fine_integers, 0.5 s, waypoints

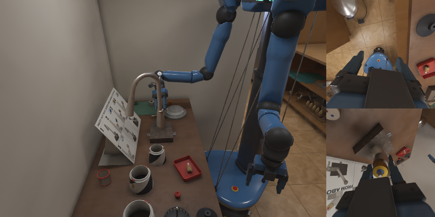R 522 -166 142, 20 68 -71, -76 56 32, 48. L 331 520 146, 0 0 -100, 78 -62 0, 94. Base. Camera 803 867 780, -24 -82 -51, -95 30 -4
52164,-16583,14210,-9919,23222,8031,4775,33123,52030,14595,-28288,-13652,49,9400,0,0,0

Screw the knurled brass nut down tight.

52248,-16585,14321,-18841,14664,3659,4775,33102,52018,14603,-28288,-13652,47,9400,5,-3,-1
